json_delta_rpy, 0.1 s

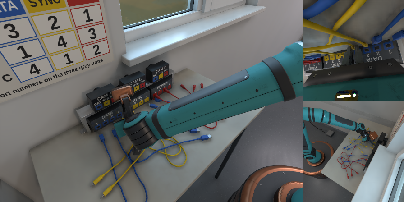R 579 604 16, 79 9 -61, -12 99 0, 11. Camera 131 655 506, 70 -26 -66, -37 -93 -3

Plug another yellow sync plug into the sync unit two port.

{"arm": {"position": {"x": 0.7, "y": -3.2, "z": 10.0}, "rotation": {"roll": 0.1, "pitch": 0.0, "yaw": 0.2}, "grip": 0.00}}
